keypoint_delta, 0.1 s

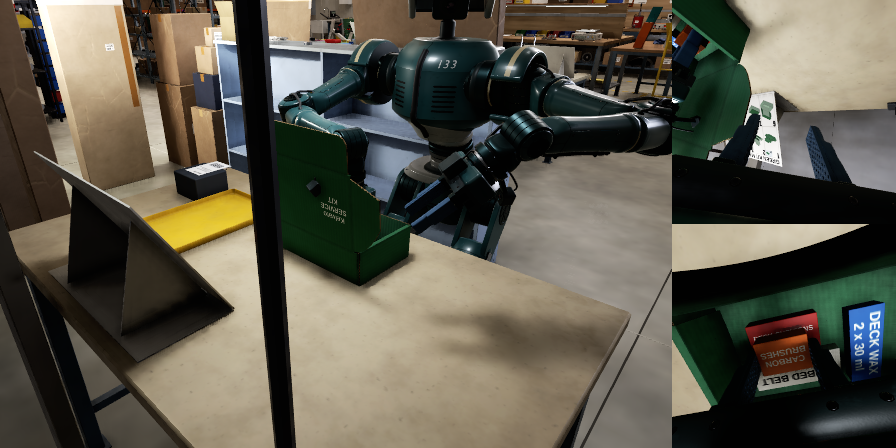R 24 464 900, 0 100 -1, -73 0 68, 54. L 132 320 695, -76 64 0, 4 4 -100, 55. Base. Camera 527, 0 43 90, 100 1 0

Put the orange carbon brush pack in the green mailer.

R497513498492500506507500493 L500500500 B500500500
